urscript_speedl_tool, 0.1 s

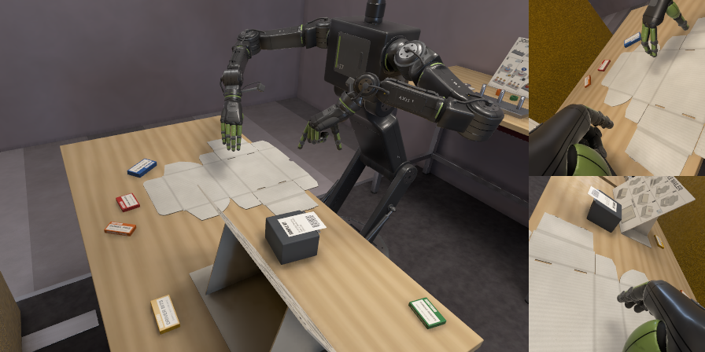R -81 612 1209, 0 100 -1, 4 -1 -100, 96, tips 15 -12 123, 21 106 124, 4 106 125, -13 107 122, -28 104 102. L 181 511 985, 0 100 0, 100 0 0, 72, tips 15 12 123, 15 -105 124, 6 -44 75, -10 -40 67, -21 -39 60. Base. Camera 729, 2 53 85, 100 -3 0

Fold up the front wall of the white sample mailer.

speedl(in_tool([0.001, 0.002, 0.049, -0.03, -0.01, -0.44]), a=5) # right
rq_move(15) # right
set_thumb([0.000, 0.030, 0.005]) # right
set_index([0.000, -0.020, 0.005]) # right
set_middle([0.000, -0.010, 0.000]) # right
set_ring([0.000, -0.029, 0.000]) # right
set_little([0.000, -0.020, 0.010]) # right
speedl(in_tool([0.116, -0.025, 0.060, -0.04, -0.01, -0.17]), a=5) # left
rq_move(104) # left
set_thumb([0.000, -0.058, 0.004]) # left
set_index([0.001, 0.086, -0.012]) # left
set_middle([0.000, 0.000, 0.000]) # left
set_ring([0.002, 0.000, -0.010]) # left
set_little([0.000, 0.000, 0.000]) # left
set_base([0.000, 0.000, 0.00])
